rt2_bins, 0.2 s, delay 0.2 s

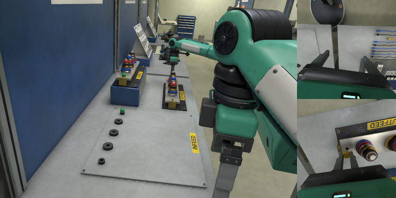R 544 -796 91, -1 0 -100, -16 99 0, 20. L 320 386 294, 0 -1 -100, 0 100 -1, 110. Camera 380 703 537, 19 -90 -40, -97 -24 7

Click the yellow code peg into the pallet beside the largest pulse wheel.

0 128 128 128 128 128 128 255 128 128 128 128 128 128 0
